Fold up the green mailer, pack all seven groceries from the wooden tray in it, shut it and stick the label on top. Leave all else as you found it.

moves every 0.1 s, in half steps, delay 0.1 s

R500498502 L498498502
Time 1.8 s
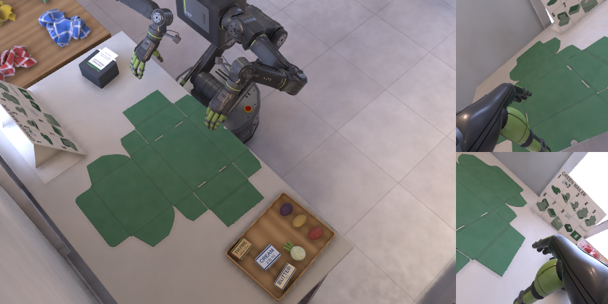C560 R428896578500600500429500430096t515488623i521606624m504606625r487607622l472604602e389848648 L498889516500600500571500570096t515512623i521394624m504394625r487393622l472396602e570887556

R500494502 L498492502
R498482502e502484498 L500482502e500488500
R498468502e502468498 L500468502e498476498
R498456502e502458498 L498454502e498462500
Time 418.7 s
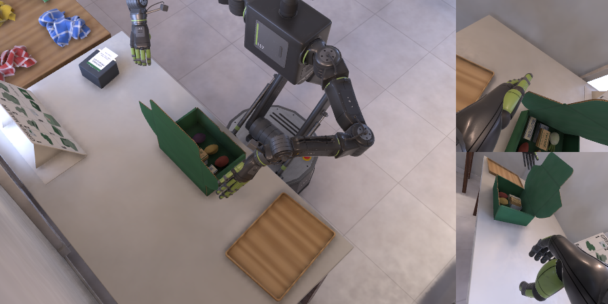C560 R426887585501600491510491401051t515514624i521580625m504580625r487581622l472582610e460847674 L503865450431550553529452583027t555396574i526360601m504347602r483355598l461380589e614854466

hold
hold
Lt501500500
hold
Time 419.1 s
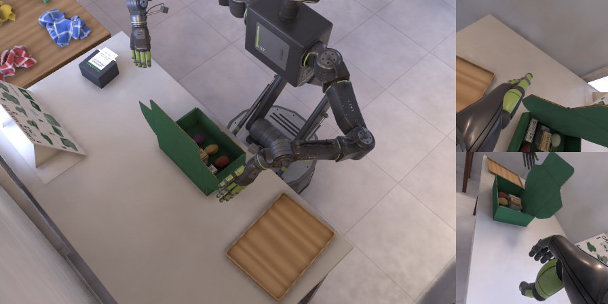C560 R426887583501600492510492401051t515514624i521580625m504580625r487581622l472582610e460847674 L504866448431550553529451582027t556396574i526360601m504347602r483355598l461380589e614854465

hold
Lt497499500
Lt496499500
Rt501500500i500501500 Lt497499500
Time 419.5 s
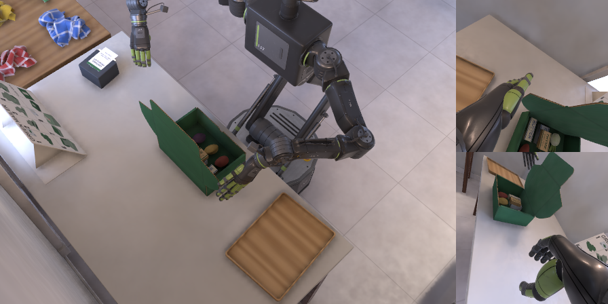C560 R426887583501600492510492401051t515514624i521580625m504580625r487581622l472582610e460847674 L503865448431550553529451583028t556396574i526360601m504347602r483355598l461380589e614854465

Rt519505501i501512500m500506501r500501500 Lt501500500
Rt543530493i502534494m500526502r499514501l499505499
Rt553553476i504548484m500549495r498537495l495513496
Rt536569459i505549474m500556485r497546488l491529486 Lt501501500
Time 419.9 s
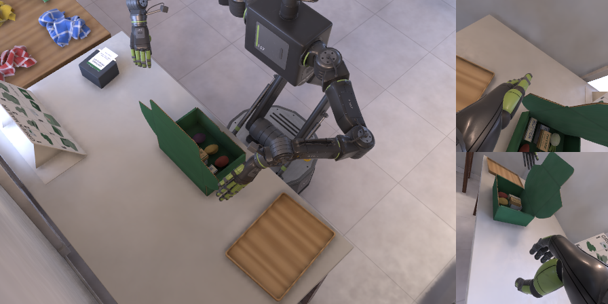C560 R426887583501600492510492401056t534520625i522593625m504588627r487584622l472583609e460847674 L503865448431550553529451583027t555396574i526360601m504347602r483355598l461380589e614854465

Rt499567455i503529480m501547476r496547477l490529483
Rt487543469i502514487l493524482 Lt501500500
Ri501506494m500512488l496514488
Rt492506496r500506494l498508492 Lt499500500
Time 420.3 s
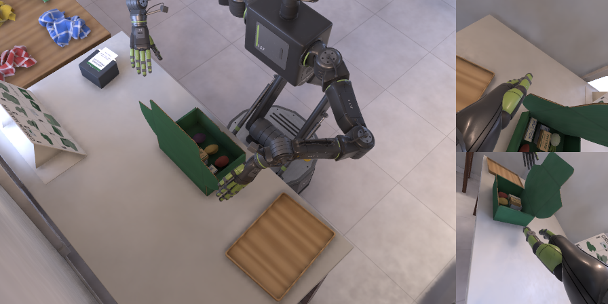C560 R426887583501600492510492401032t564598578i526640601m504649607r483639603l462615593e460847674 L503865448431550553529451583028t556397574i526360601m504347602r483355598l461380589e614854465

R502496500500502498500t496502500m500502498r500503497
R503494491499508494500i500501499 Li500497496
R503490479498514488500t499500501i500501498
R503486469497520482500t499500500
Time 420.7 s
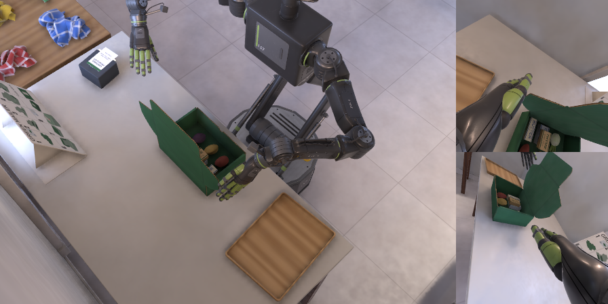C560 R427887582502600491507491401030t556604574i527644597m504654602r482645597l460623585e460847674 L503865448431550553529451583028t555396574i526360601m504347602r483355598l461380589e614854465

R505484465497526480500
R506484463499528478500i500501498 Lt500499500
R509484464499528478500i500501498
R509484464497528478500i500502497
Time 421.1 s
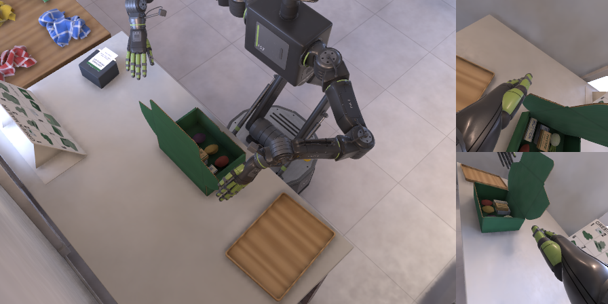C560 R428884575515598488488490401029t555604575i527642599m504654602r482645597l460623585e457847670 L503865448431550553529451583028t555396574i526360601m504347602r483355598l461380589e614854465

R509484464497528478500i500502497 Ll499498497
R508482462496528476500 Lt501500500
R508482462497528478500
R509484464497528478500
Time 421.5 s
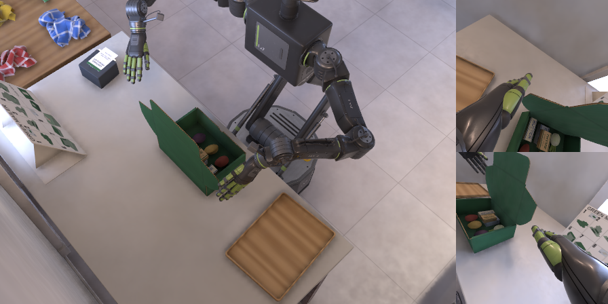C560 R430881566529594482466493406028t555604575i526641600m504654602r482645597l460623585e454848666 L503865448431550553529451583027t556396574i526360601m504347602r483355598l460380589e614854465

R509484466497528478500 Lt497499500
R509484466497528478500
R507486467497528478500
R507488465496526476500 Lt501500500
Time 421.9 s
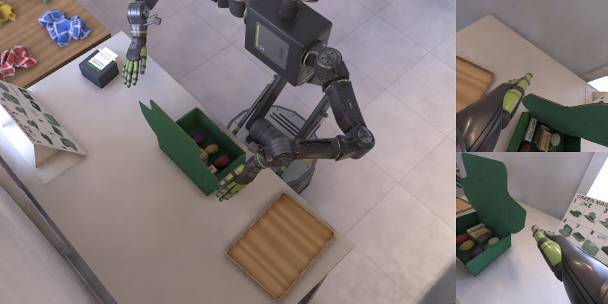C560 R431878558540588473446498416028t555604575i526641600m504654602r482645597l460623585e452848662 L503865448431550553529451583027t555395574i526360601m504347602r483355598l460380589e614854465

R509488464496526476500
R507488465497528478500
R507486467497528478500 Lt501501500
R509486466497528478500
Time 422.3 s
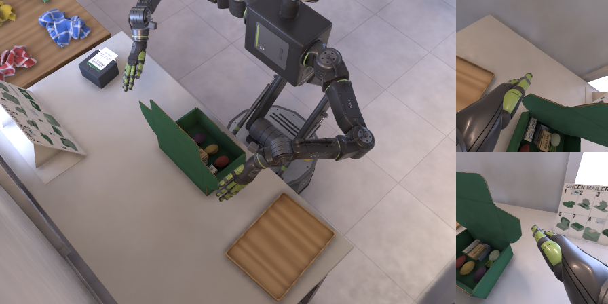C560 R433875550547579462430507429028t555604575i526641600m504654602r482645597l460623585e449848658 L503865448431550553529451583027t556396574i526360601m504347602r483355598l460380589e614854465

R509484466498528476500 Lt500500501
R509484466498528476500e488490478
R509484466497528478500
R511486464497528478500
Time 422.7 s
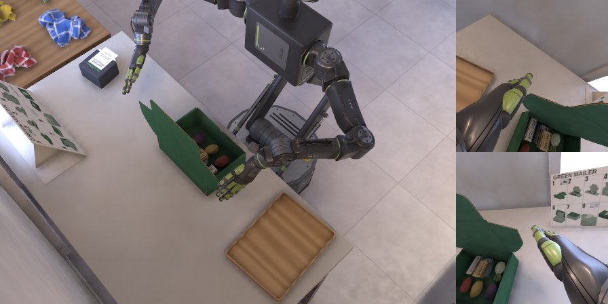C560 R435872542551570450419520444028t555604575i526641600m504654602r482645597l460623585e447847654 L503865448431550553529451583028t556396575i526359601m504347602r483355598l460380589e614853465

R511488464496528476500
R509484464496528476500 L497496509
R509484466497528478500 L492496513
R509484468497528478500 L488498516
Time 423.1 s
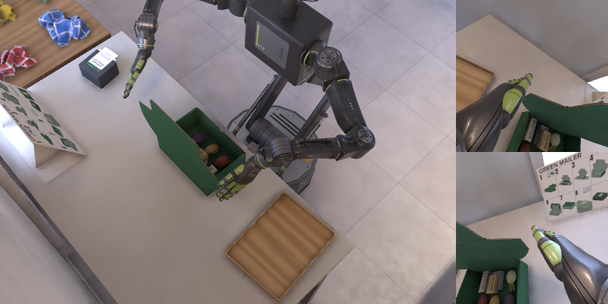C560 R436869533551560438414533461028t555604575i526641600m504654602r482645597l460623585e445846648 L503865449431550553529451583028t555396575i526359601m504347602r483355598l460380589e614853465

R513486464499526478500 L488498516
R522488446499522482500e486486448 L488498516e496500499
R532490432498516488500 L490498514e490506498
R532494442499508494500 L490498514
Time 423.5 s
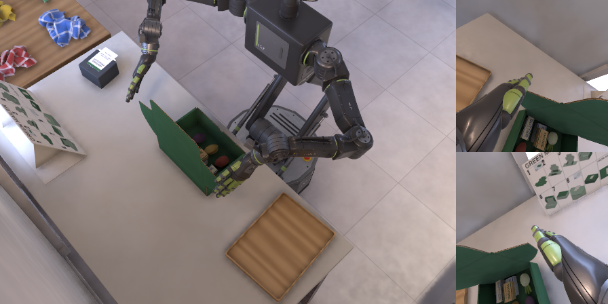C560 R439866524547551428414546477028t555604575i526641600m504654602r482645597l460623585e442844639 L500866452431550553529451583028t555396575i526359601m504347602r483355598l460380589e612853465

R523498464 L490498512
R512496484 L493496509
hold
hold
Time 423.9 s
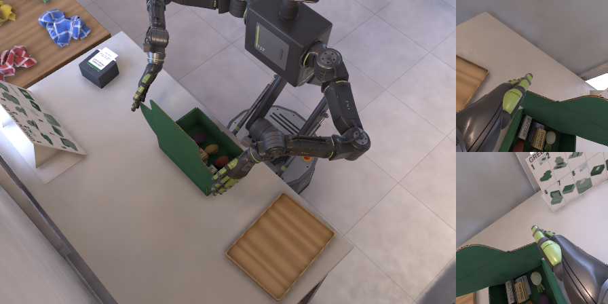C560 R444865514546550426415548480028t555604575i526641600m504654602r482645597l460623585e441844630 L498866453431550553529451583028t555396575i526359601m504347602r483355598l460380589e610854464

hold
hold
hold
R499500504
L501498504
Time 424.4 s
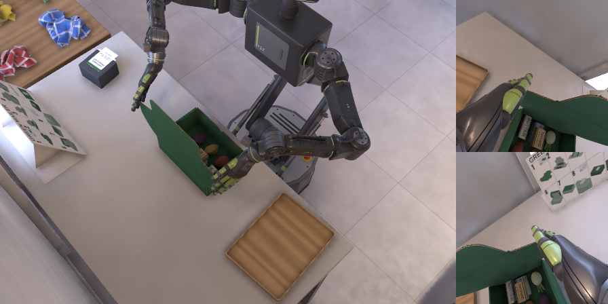C560 R444865514546550426415548480028t555604575i526641600m504654602r482645597l460623585e441844630 L498866454431550553529451583028t555396575i526359601m504347602r483355598l460380589e610854464

hold
hold
hold
R505496503 L503498506
R509496507 L506496511
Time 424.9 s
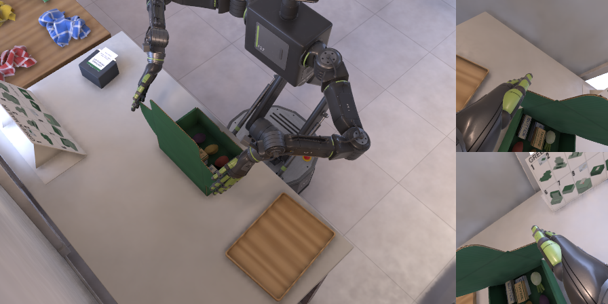C560 R444866515546550426415548480028t555604575i526641600m504654602r482645597l460623585e441844631 L498866454431550553529451583028t555396575i526359601m504347602r483355598l460380589e610854464

R514496510 L508496515
R518496511 L511496517
R518498511 L511498517
R518500511 L511500519i501497496
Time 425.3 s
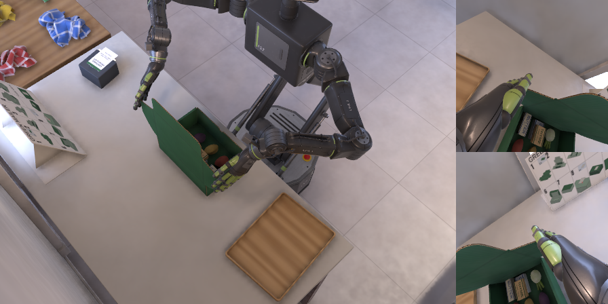C560 R446865516545550426415548480029t555604575i526641600m504654602r482645597l460623585e441844632 L500865456431550553529451583028t555396575i526359600m504347602r483355598l460380589e612854465

R518502509500502500500i500502497 L511500521i501497495
R520500509i500502497 L511500521500498500500i501497495
R522500509500504498500i500502496 L511500519500496500500i500497495
R521500507500506498500 L509500519500494500500i500497495
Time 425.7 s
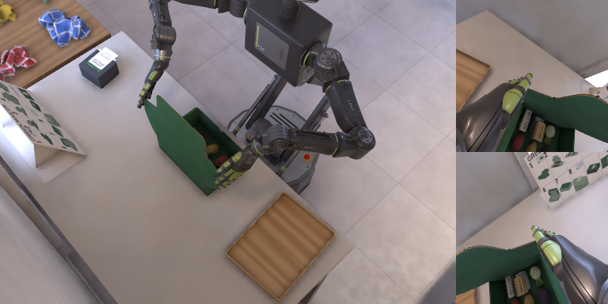C560 R450866518544550426414548481029t555604575i527641600m504654602r482645597l460623585e441844633 L502866460431550552528452583029t555396575i527358599m504347602r483355598l460380589e615854465

R521500505500506500500i500503495 L507500521502494500500i500497495
R523500505500506500500i500503495e499490496 L507500521502494500500i499498495
R523500503502508500500i500503495 L506502523502492498500i499498495
R522498501502508498500i500502495 L504502524500490498500i499499496
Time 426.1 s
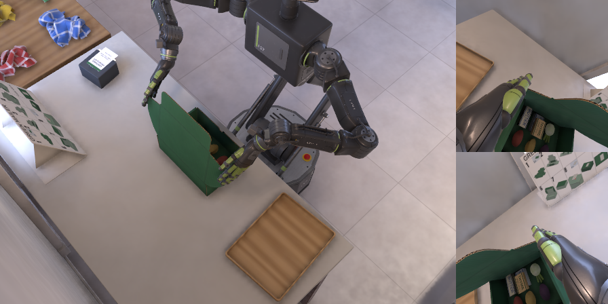C560 R454866519541550424414549485029t555604575i527642599m504654601r482645597l460623585e441843633 L503866464429550549524451584030t555396575i527356597m504346601r483355598l460380589e617853466

R524500498502508498500i500502495 L502500524500492498500i500500501
R524498496502508500500i500501496 L502498524502492498500i500502504
R526498496502508500500i500500501 L500498526502492498500m500503504
R526498496500506498500i500500502m501496505 L498498527502494500500i500501502
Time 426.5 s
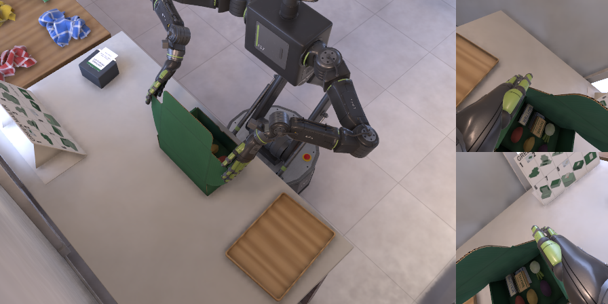C560 R457866519535551422413549493032t555604575i527644594m504657598r482645597l460623585e441842630 L504867468426551544517451585032t555396575i527355595m504343598r483355598l460380588e617853466

R524498496500504498500i500499503m501495506r500501499 L495498523502496500500
R517498495m501494507 L495498517m502506507r500499499
Rm501493508r501500500 Lm502506507
Rr501498501 L495500509m502506507
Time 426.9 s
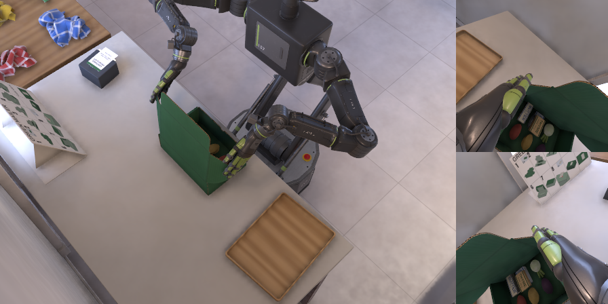C560 R461866518532552421413550498031t555604575i527644596m504656599r482646596l460623585e441841627 L504867471425552540511450586031t555396575i528355595m503344599r482355597l460380588e616852466

Rm502494506 Li499502501m502505506r500499499
Rm502494506r501499500
Rm502494507r501499501 Lm502504505
Rm501494506r501501499
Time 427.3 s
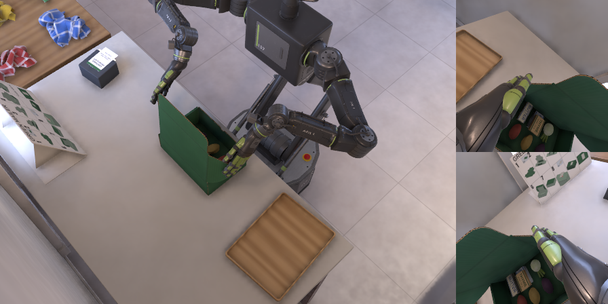C560 R461866518532552421413550498029t555604575i527644596m505652603r482645597l460623585e441841627 L504867471425552540512450586029t555396575i527357597m504347602r482353596l460379588e615852466

R504500499 Li500499500
Rm500496504r500501500
Rm500498503r500500501
Lm500503503
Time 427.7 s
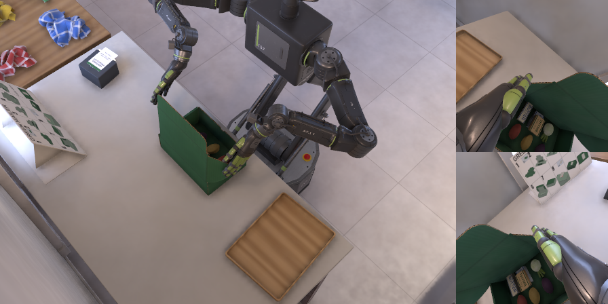C560 R461866518532552421413550497027t555604575i527644597m505649606r483646596l460623585e441841627 L504867471425552540512450586029t555396575i527356596m505347603r482353596l460379588e615852466

Rm500498503 Li500500499l500498497
R506500499500500498500m500500501 L497498509
R512500500m499500500 L500498514504500499500i500501500
R518498499499500496500 L501496518i500500501m500502502
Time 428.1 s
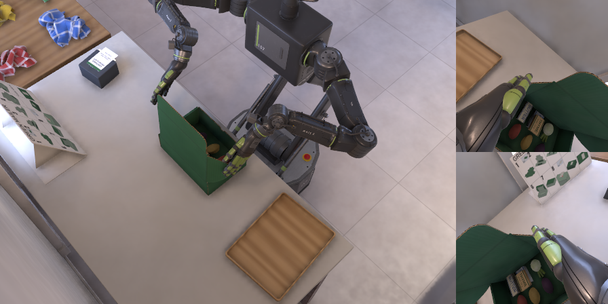C560 R461866518532552421413550498029t555604575i527644597m505652604r483645597l460623585e441841626 L504867471425552540512450586029t555396575i527356596m505348603r482353596l461379588e615852466

R522496499m499497503 L501496522504500501500i500500501
R522496497497502496500m500499501 L500494524504500501500m499502502
R522494497497504494500r500500499 L499492522504500501500
R522494497499502494500 L497492521506500501500
